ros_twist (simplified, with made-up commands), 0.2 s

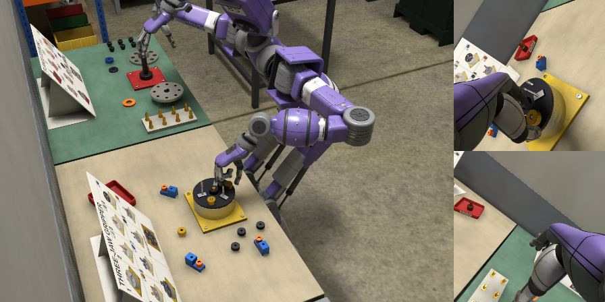R 422 -156 331, 0 0 -100, 100 0 0, 96, tips 15 -12 123, 21 106 124, 4 106 125, -13 107 122. L 393 359 95, 7 23 -97, -94 33 1, 20, tips 15 -23 125, 15 -71 126, 6 -44 74, -10 -41 66. Base. Camera 888 1447 1211, -32 -70 -64, -90 43 -2

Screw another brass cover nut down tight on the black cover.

right_twist: {linear: {x: 0.000, y: 0.000, z: 0.000}, angular: {x: 0.00, y: 0.00, z: 0.00}}
right_gripper: {position: 0.096}
right_thumb: {thumb_x: 0.000, thumb_y: 0.000, thumb_z: 0.000}
right_index: {index_x: 0.000, index_y: 0.000, index_z: 0.000}
right_middle: {middle_x: 0.000, middle_y: 0.000, middle_z: 0.000}
right_ring: {ring_x: 0.000, ring_y: 0.000, ring_z: 0.000}
left_twist: {linear: {x: 0.005, y: 0.002, z: 0.000}, angular: {x: 0.01, y: 0.02, z: 1.88}}
left_gripper: {position: 0.020}
left_thumb: {thumb_x: 0.000, thumb_y: 0.000, thumb_z: 0.000}
left_index: {index_x: 0.000, index_y: 0.000, index_z: 0.000}
left_middle: {middle_x: 0.000, middle_y: 0.000, middle_z: 0.000}
left_ring: {ring_x: 0.000, ring_y: 0.000, ring_z: 0.000}
cmd_vel: {linear: {x: 0.000, y: 0.000}, angular: {z: 0.00}}
